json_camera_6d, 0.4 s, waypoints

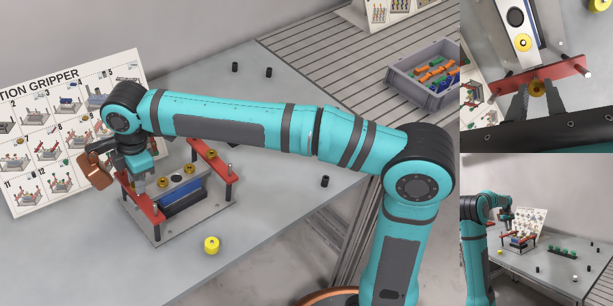R -210 69 1168, -4 70 71, 54 62 -57, 26. Base. Camera 1031, 4 -70 -72
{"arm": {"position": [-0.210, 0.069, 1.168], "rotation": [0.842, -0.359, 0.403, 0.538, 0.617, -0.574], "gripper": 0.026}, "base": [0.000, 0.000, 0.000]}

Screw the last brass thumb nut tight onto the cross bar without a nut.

{"arm": {"position": [-0.209, 0.077, 1.178], "rotation": [0.842, -0.360, 0.402, 0.538, 0.622, -0.569], "gripper": 0.015}, "base": [0.000, 0.000, 0.000]}
